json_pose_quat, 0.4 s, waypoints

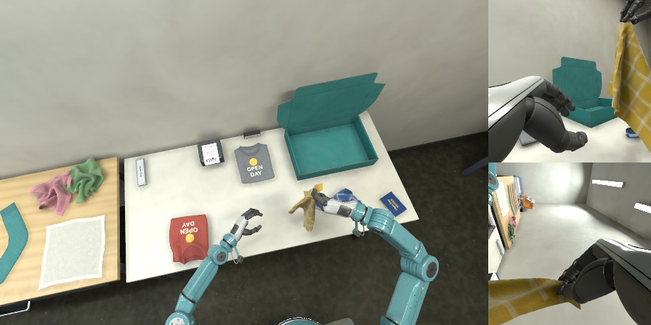R 678 -96 384, 80 37 -47, -4 82 58, 0, tips 15 36 125, 21 49 125, 5 48 126. L 679 108 142, 17 -84 -52, -81 19 -56, 40, tips 15 -19 124, 21 -74 125, 4 -74 126. Base. Camera 399 162 1344, 43 -3 -90, -18 -98 -5
{"right": {"position": [0.678, -0.096, 0.384], "rotation": [0.434, 0.119, 0.848, 0.279], "gripper": 0.000, "thumb": [0.015, 0.036, 0.125], "index": [0.021, 0.049, 0.125], "middle": [0.005, 0.048, 0.126]}, "left": {"position": [0.679, 0.108, 0.142], "rotation": [0.157, 0.437, -0.755, 0.463], "gripper": 0.040, "thumb": [0.015, -0.019, 0.124], "index": [0.021, -0.074, 0.125], "middle": [0.004, -0.074, 0.126]}, "base": [0.000, 0.000, 0.000]}

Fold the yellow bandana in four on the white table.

{"right": {"position": [0.665, -0.101, 0.381], "rotation": [0.411, 0.060, 0.855, 0.310], "thumb": [0.016, 0.048, 0.121], "index": [0.020, 0.042, 0.123], "middle": [0.005, 0.044, 0.123]}, "left": {"position": [0.682, 0.099, 0.145], "rotation": [0.230, 0.485, -0.694, 0.480]}}
